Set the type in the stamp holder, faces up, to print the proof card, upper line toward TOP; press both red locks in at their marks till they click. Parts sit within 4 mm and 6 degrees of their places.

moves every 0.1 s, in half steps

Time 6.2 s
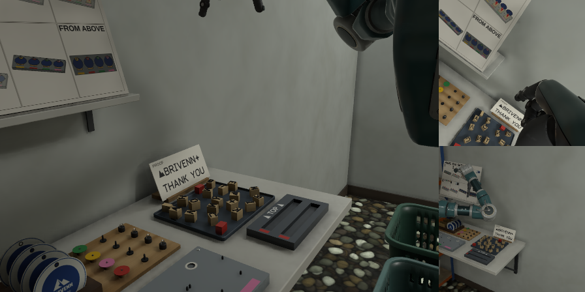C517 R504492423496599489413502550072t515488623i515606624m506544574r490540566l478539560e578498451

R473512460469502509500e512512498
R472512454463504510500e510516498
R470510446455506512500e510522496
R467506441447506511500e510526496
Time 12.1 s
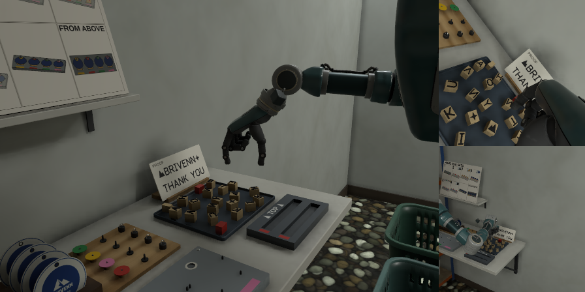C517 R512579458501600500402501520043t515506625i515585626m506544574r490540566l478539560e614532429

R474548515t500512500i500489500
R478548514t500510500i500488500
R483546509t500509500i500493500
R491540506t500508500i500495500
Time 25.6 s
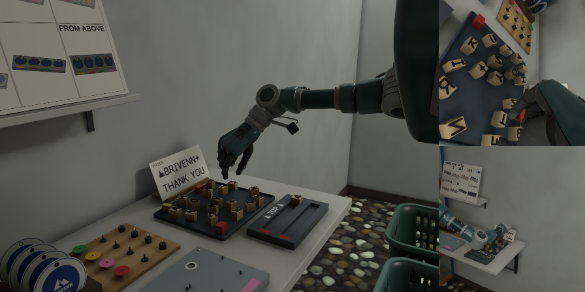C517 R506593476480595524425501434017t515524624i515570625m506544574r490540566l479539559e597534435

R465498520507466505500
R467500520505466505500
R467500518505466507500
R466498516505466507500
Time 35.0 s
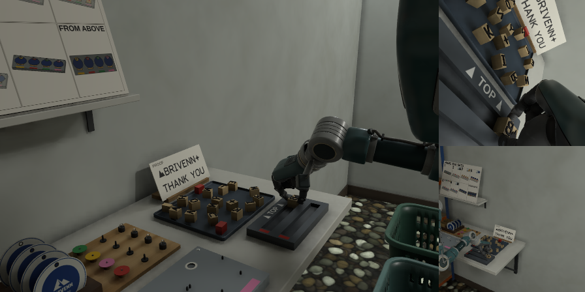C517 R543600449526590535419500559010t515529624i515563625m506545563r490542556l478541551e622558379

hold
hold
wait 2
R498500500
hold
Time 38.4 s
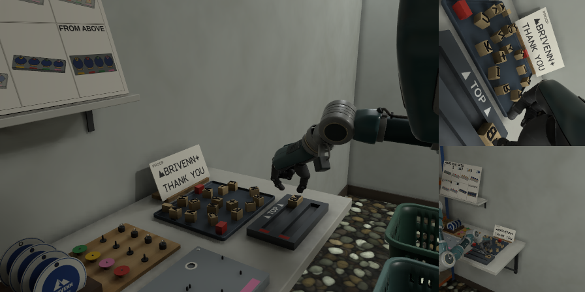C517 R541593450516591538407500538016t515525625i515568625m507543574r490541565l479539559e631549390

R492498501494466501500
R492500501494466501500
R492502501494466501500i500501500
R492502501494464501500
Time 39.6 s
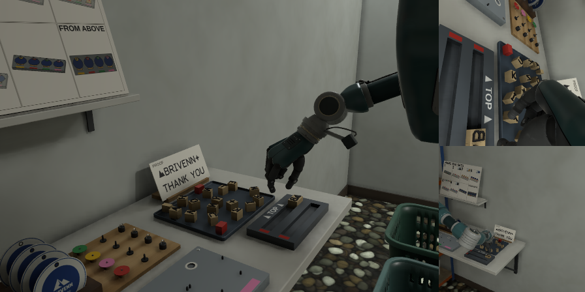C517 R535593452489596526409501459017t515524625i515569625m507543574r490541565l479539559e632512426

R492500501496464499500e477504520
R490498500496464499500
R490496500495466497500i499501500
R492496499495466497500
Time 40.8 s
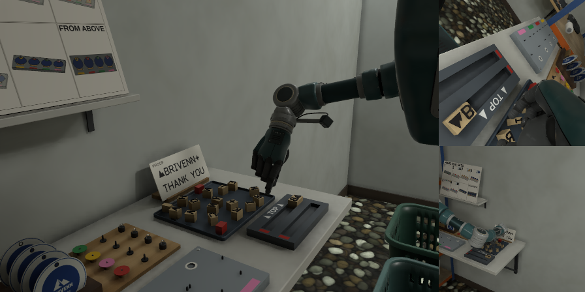C517 R530593454484599506465500406019t515523624i515571625m507543574r490541565l479539559e611523437

R492498501499466494500
R490498502499466494500
R490498502499466494500
R490500500501466494500
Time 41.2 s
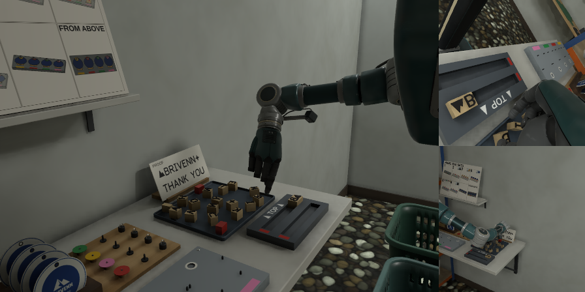C517 R528593455487599502487500401019t515523624i515571625m507543574r490541565l479539559e601528438

R490500500501466494500
R492498501501466494500
R494498499501466494500
R494500499501466494500
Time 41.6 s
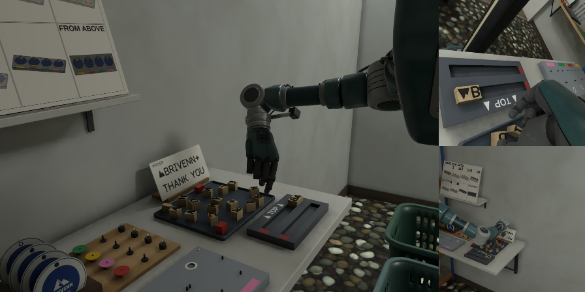C517 R526593455491600499513500401019t515523624i515571625m507543574r490541565l479539559e591531439

R492500499501466494500
R490500500503464493500e454498506
R490498500503464493500e459488509
R490496500503466493500e461484511
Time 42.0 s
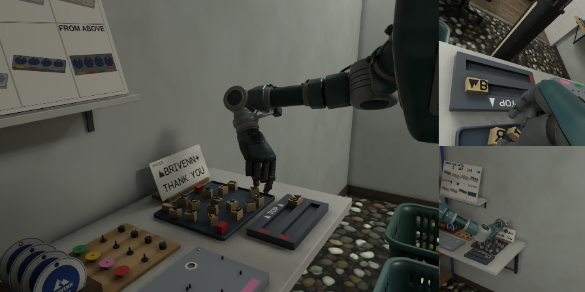C517 R524593456496600499539500408019t515523624i515571625m507543574r490541565l479539559e582530441

R490498500503466495500e465484510
R492500499503466495500e467484510
R494506499503472495500e473488507
R498516500502486498500e480494503
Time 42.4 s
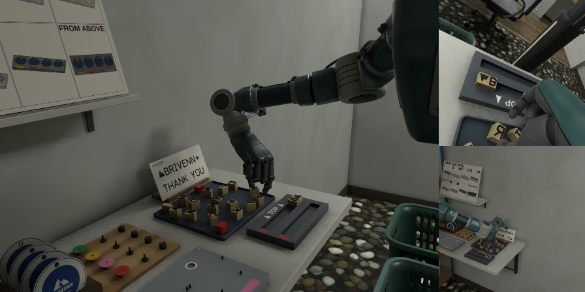C517 R522594456500600500560500420019t515523624i515571625m507543574r490541565l479539559e576527443

R502520500500496500500e490498500
R504512497
hold
hold
hold
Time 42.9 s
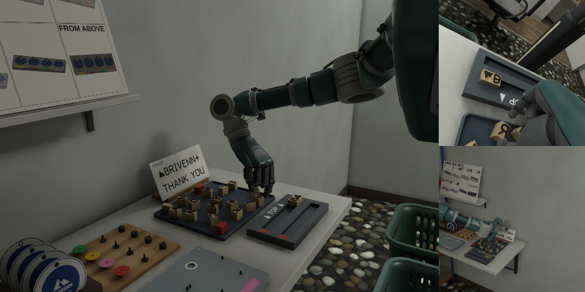C517 R522597456500600500561500421019t515523624i515571625m507543574r490541565l479539559e575527443

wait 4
R501498496
R501502494
R501508494
R501510494
R499508494
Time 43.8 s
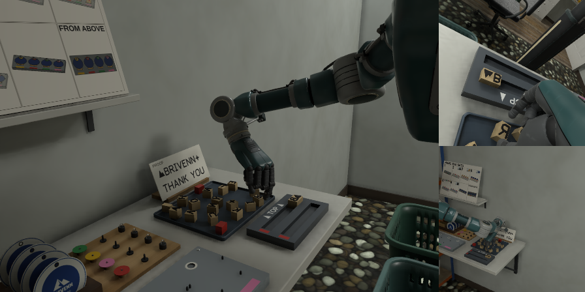C517 R522598456500600500561500421019t515523624i515571625m507543574r490541565l479539559e575527443

R499506496
R499506496
R500508498
R500508498
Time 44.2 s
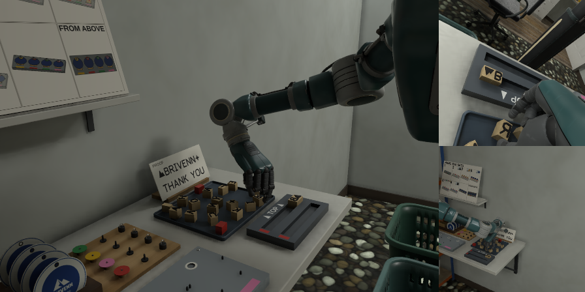C517 R522600456500600500561500421019t515523624i515571625m507543574r490541565l479539559e574528442

hold
hold
hold
Rt500505500i500496500
Ri500495500
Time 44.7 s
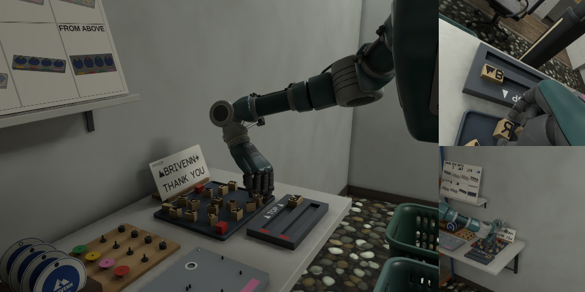C517 R522601456500600500561500421018t515524625i515570625m507543574r490541565l479539559e574528442

Rt500505500i500495500
Rt500505500i500495500
Rt500504500i500495500
Rt500501499i500498499
Rt501505498i501494498m500500499r500500499l500500499
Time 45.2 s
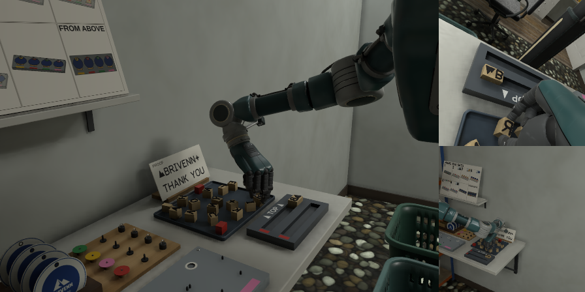C517 R522601456500600500561500421011t515529624i515565625m507543574r490541565l479539559e574528442

Rt501510497i502490497m500500497r500500497l501500497
hold
Rm500500497r500500497l501501497
Rm500500497r500500497
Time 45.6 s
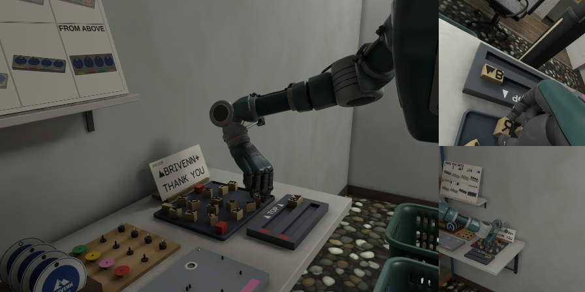C517 R522601456500600500561500421009t515530624i516564625m507544571r490541562l479540556e574528442

Rm500500497l500500498
Rm500500497r500501497l500500498
R499494496
R499484496m500500497r500501497l500501498
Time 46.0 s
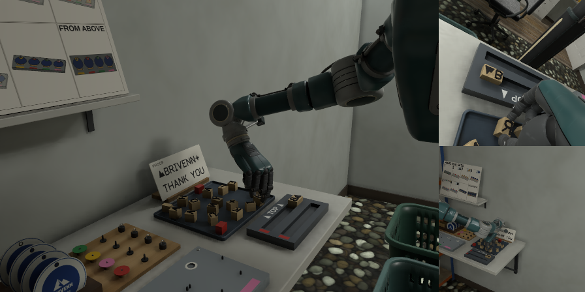C517 R522600455500600500561500421009t515530624i516564625m507544567r490541559l479540553e574528442

R499474496
R500472498m500500497r500501498l500501498
R502472498e504482510
R504470497500504500500e506476513
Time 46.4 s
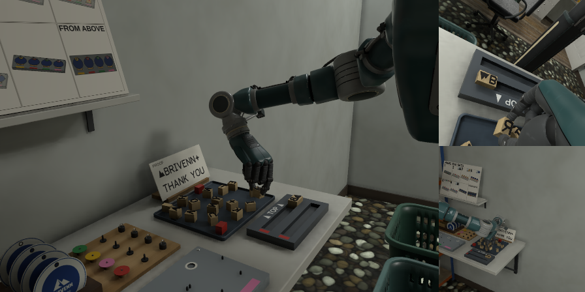C517 R522594455500600500561500421009t515530624i516564625m507544564r490542557l478541551e575526443

R505474495500512500500m500501499r500501499l500501500e512480510
R507488493500524500500
R509498492500532500500
R511500492500536500500
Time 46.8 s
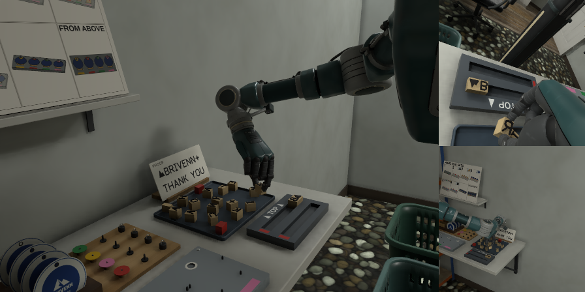C517 R523592455500600500545500411010t515530624i516564625m507545563r490543556l478542551e579523445

R509500492500536500500
R509500492500534500500
R507498495500534500500
R509498492498534500500
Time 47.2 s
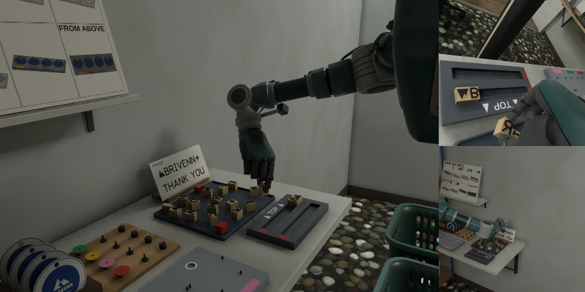C517 R525592454500600500520500402010t515530624i516564625m507545563r490543556l478542551e585522444

R511496492498536502500
R511498492500536502500
R509498494500534500500
R509500494500534500500
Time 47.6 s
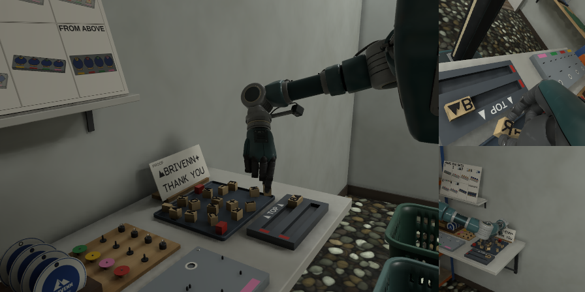C517 R527592453500600500494500400010t515530624i516564625m507545563r490543556l478542551e593520444

R509500494500534502500
R509498494500534502500
R509498492500536502500
R509500492500536500500t502510498
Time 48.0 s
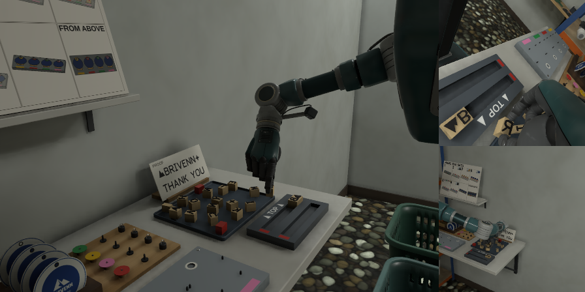C517 R528592452499600500471500404010t515530624i516564625m507545563r490543556l478542551e600516444

R509498492500534500500
R509498494500534502500
R509498494500534502500
R509498494500534502500
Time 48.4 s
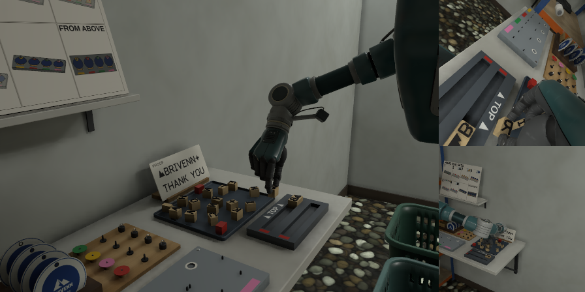C517 R530592451499600500447500415009t516530624i516564625m507545563r490543556l478542551e607510443

R507498495500536502500
R507498493500536500500
R509498492500534500500
R509498492500534502500
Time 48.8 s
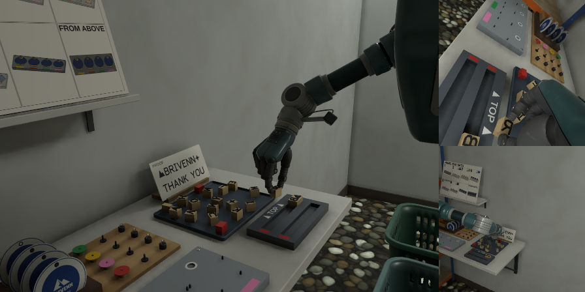C517 R532592450499600500427500432009t516530624i516564625m507545563r490543556l478542551e612502443

R507498495500534502500
R507498495500534500500
R509500492500534500500
R508500490500536502500
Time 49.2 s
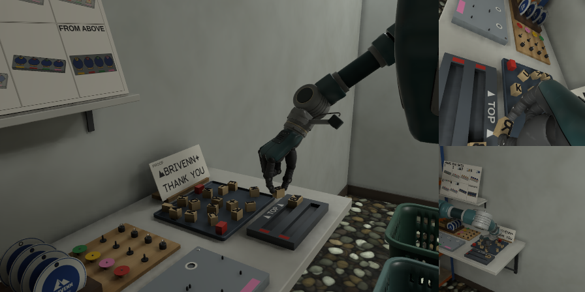C517 R534592449499600501410499456009t516530624i516564625m507545563r490543556l478542551e614493442

R509498492500536502500
R511498492500534500500
R509500492502534500500
R507500493502534500500
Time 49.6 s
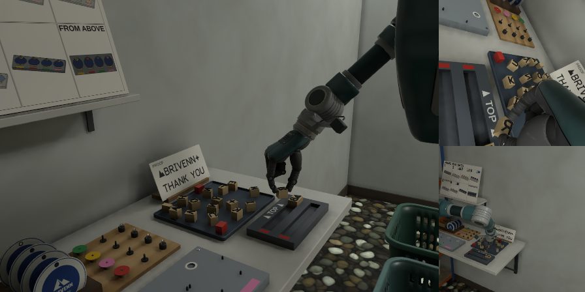C517 R536592448499600501402499481009t516530624i516564625m507545563r490543556l478542551e615486442

R507500493500532500500
R505498493500528500500
R505498495502526500500
R503498493502526502500
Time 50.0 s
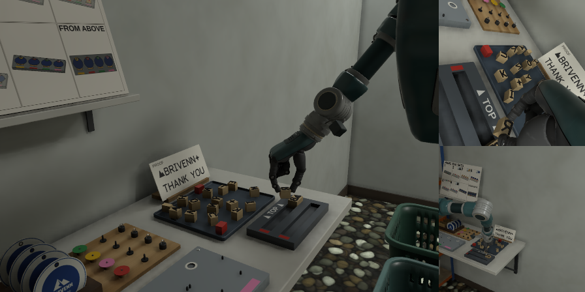C517 R538592448499600502400499502009t516530624i516564625m507545563r490543556l478542551e611479443

R500500490500528502500e444460518
R503500491500532500500e442466516
R507502491500534500500e453478510
R509500492502534500500e466488506
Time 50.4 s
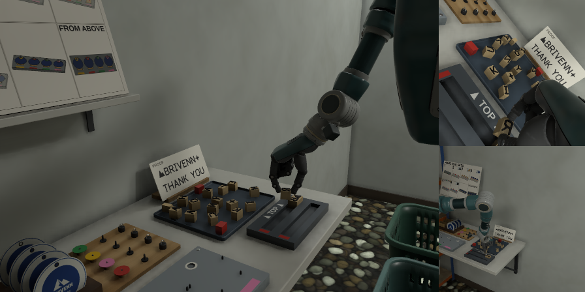C517 R538592447499600502404498526009t516530624i516564625m507545563r490543556l478542551e599471447

R509498492502534500500e473492507
R509498492500534500500e479498506
R509500492500534500500
R509502492500532500500
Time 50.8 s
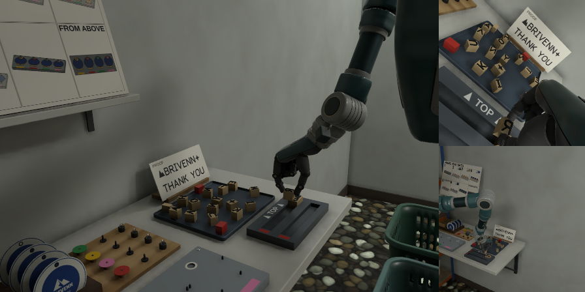C517 R540592446499600503413498550009t516530624i516564625m507545563r490543556l478542551e594470448

R505508493502526500500t500509498
R505516495502518500500
R503522495500508500500
R502520498500502500500
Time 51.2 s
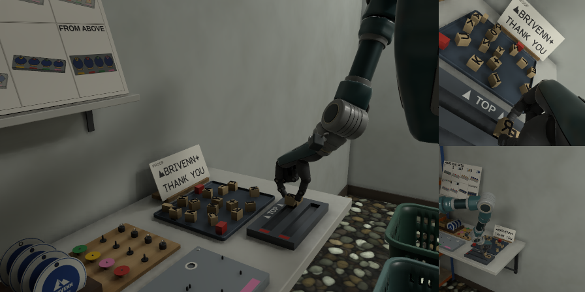C517 R541595445500600503419498559009t516530624i516564625m507545563r490543556l478542551e594475449

R500512498
hold
hold
hold
R502500500498500498500
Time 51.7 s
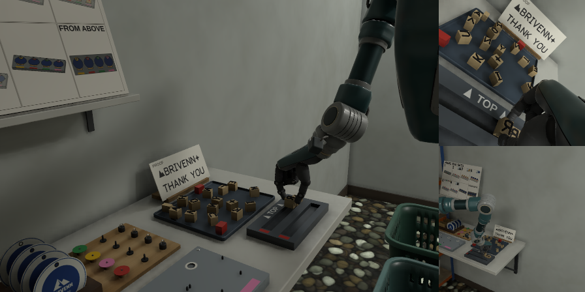C517 R541597445500600503420498559009t515530624i516564625m507545563r490543556l478542551e594477449

R502500502497498496500
R500502502498498498500
R500504500
R502504498
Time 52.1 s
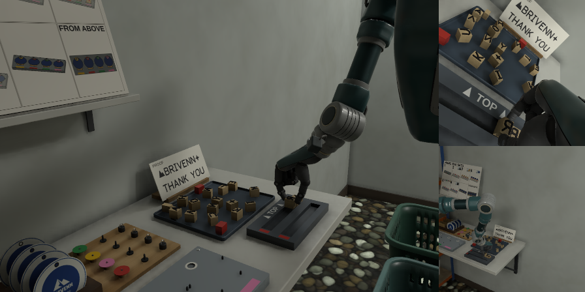C517 R541598446501600501419500559009t515530624i516564625m507545563r490543556l478542551e594476449

R502504498
R502504498
R502504498
R500504498
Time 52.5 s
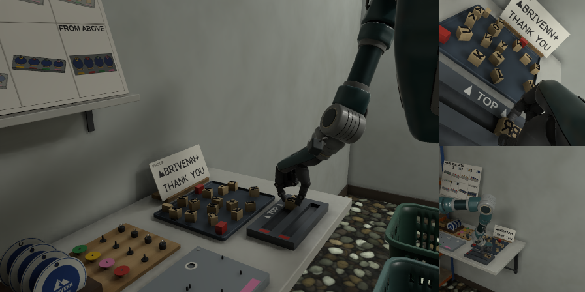C517 R541599446501600501419500559009t515530624i516564625m507545563r490543556l478542551e594477449

R500504498
R502502498
R502500500
hold
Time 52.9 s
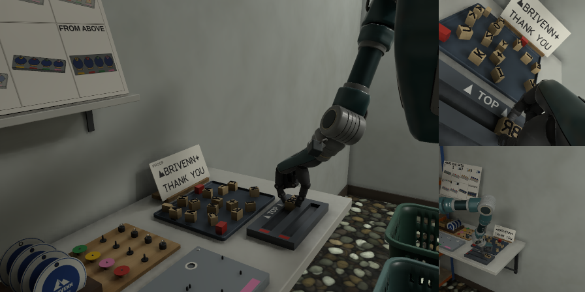C517 R541600446501600501419500559009t515530624i516564625m507545563r490543556l478542551e594478449

hold
Rt501508497i501493498
Rt500503499i500497499
Rt500499500i500501500
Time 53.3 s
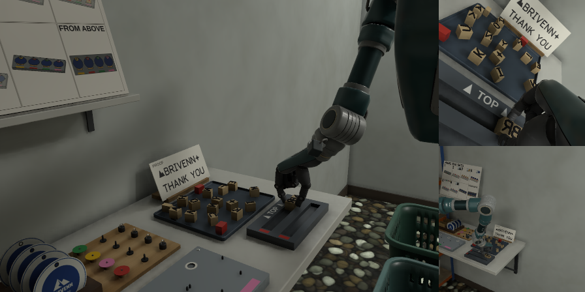C517 R541600446501600501419500559010t516529624i516565625m507545563r490543556l478542551e594478449

Ri500501500
Rt500498500i500501500
Rt500498500i500502500
Rt500497500i500503500
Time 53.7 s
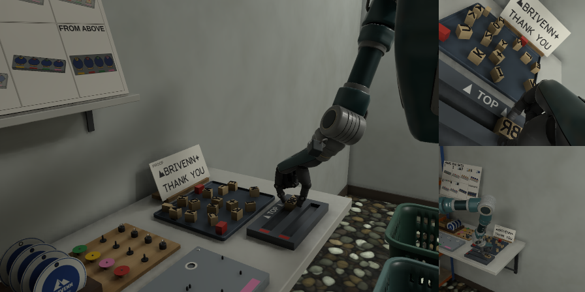C517 R541600446501600501419500559013t515527624i516567625m507545563r490543556l478542551e594478449

Rt500497500i500502500m500500502r500499501l500499501
Rm500499506r500500503l500500503
Rm500498507r500499504l500499504
Rm499499507r500497504l501497504
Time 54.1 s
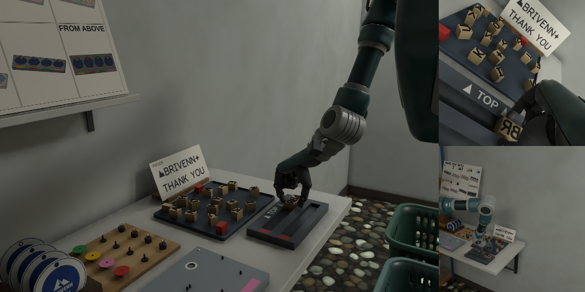C517 R541600446501600501419500559016t515525624i516569625m507543570r490542560l478541555e594478449

Rm499500505r500498505l501497504
Rm500500502r500499505l501499504
Rm500501502r500501503
R501490496r500500502
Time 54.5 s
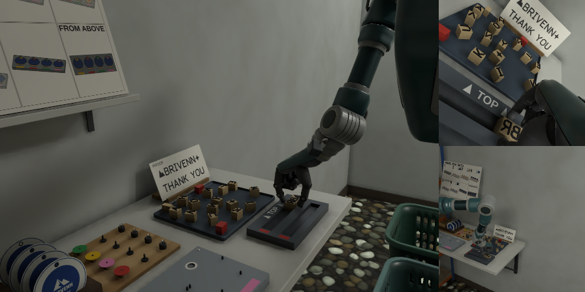C517 R542599446501600501419500559016t515525624i516569625m506543573r490541565l479539559e594478449

R501480496
R500474498500498500500
R498474498
R490480500500488500500
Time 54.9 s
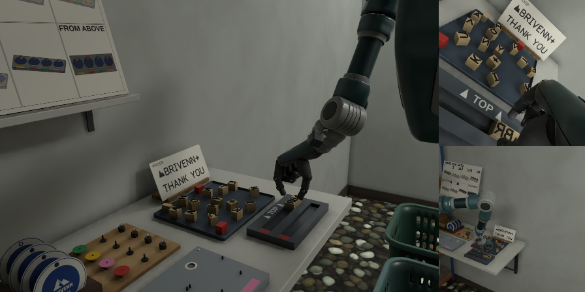C517 R541595446501600501419500558017t515525624i516569625m506544574r490540566l479539559e593473449

R479486498500476500500
R471494499500470500500
R465496500500466500500t500499500i500501500
R465498500500466500500
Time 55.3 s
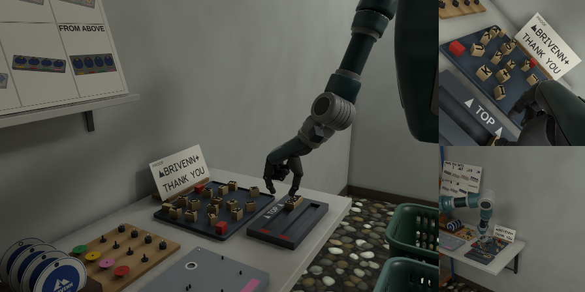C517 R536593447501600501408500540017t515524624i516569625m506544574r490540566l479539559e591471449

R466498502500466500500
R468498502498466500500
R467496500498466502500i499500500
R480498499500478502500
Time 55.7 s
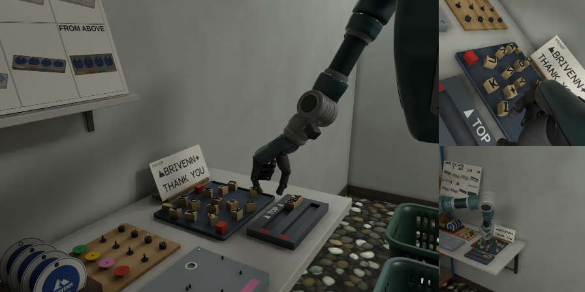C517 R528593447500600501401500515018t515524624i515570625m506544574r490540566l479539559e592473449

Re494502501
Re476488502
R499498496500500500500e470486503
R499498496e466486502
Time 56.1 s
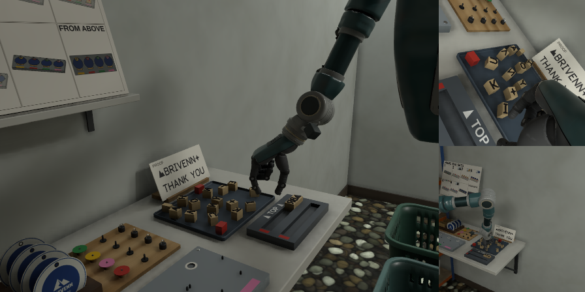C517 R527593448500600501401500511018t515524624i515570625m506544574r490540566l479539559e587471449

Re458484501
Re447482499
Rt500499500e437480497
R489500496500490500500e461494499
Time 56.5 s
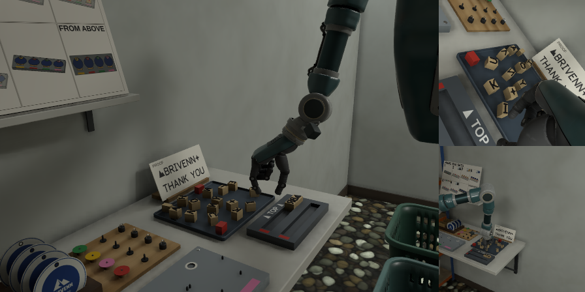C517 R527593448500600501401500511018t515524624i515570625m506544574r490540566l479539559e575467449

R475500496500476500500e503512504
R469500497498468500500e532526507
R470500501500466500500e505518503
R468500503502466500500e445500497
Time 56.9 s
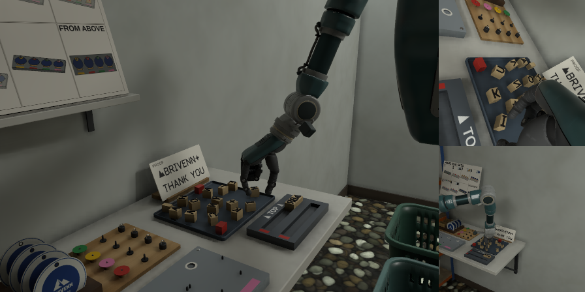C517 R521593448500600500400500490019t515523624i515570625m506544574r490540566l479539559e576470450

R465500500500466500500
R475508494498476500500
R493520493500490500500
R503516495500496500500
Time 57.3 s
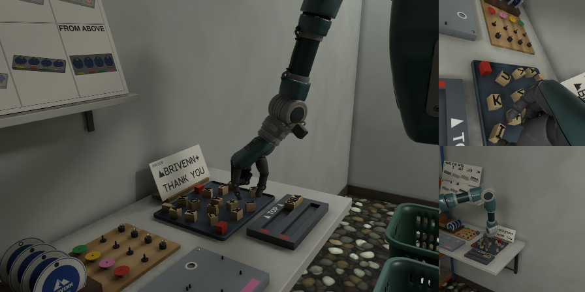C517 R516596448500600500404501473019t515523624i515570625m506544574r490540566l479539559e562470449

hold
hold
hold
hold
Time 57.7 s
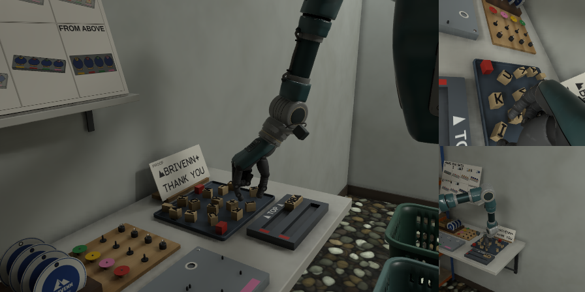C517 R516596448501600500404500472019t515523624i515570625m506544574r490540566l479539559e561470449

R501476496
R501450496e515460491
R499440496e521452490
R502446498e508456488
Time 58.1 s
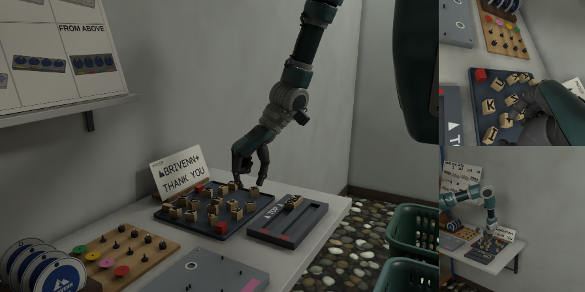C517 R516588448500600500404500473019t515523624i515570625m506544574r490540566l479539559e565463447

R502466500e496472490
R500488498e493492495
Re494502499
hold
